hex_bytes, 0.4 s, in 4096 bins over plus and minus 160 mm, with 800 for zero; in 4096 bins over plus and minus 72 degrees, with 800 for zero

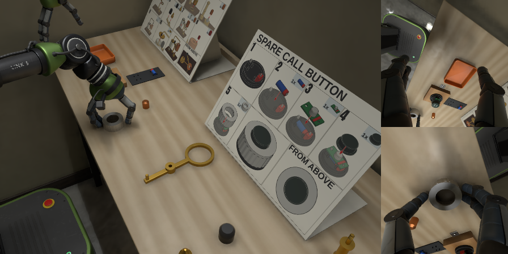R -219 663 738, 0 100 0, -100 0 -5, 65, tips 0 -41 145, 12 41 147, -12 41 146. L -437 565 1092, 0 100 0, 61 0 79, 126, tips 0 75 145, 12 -74 147, -12 -74 147. Base. Camera 683, 0 68 73, 100 0 0

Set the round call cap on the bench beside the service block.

7F88017A280080080071F800800800800800800800800800800800800800800800000800800800800800800800800800800800800
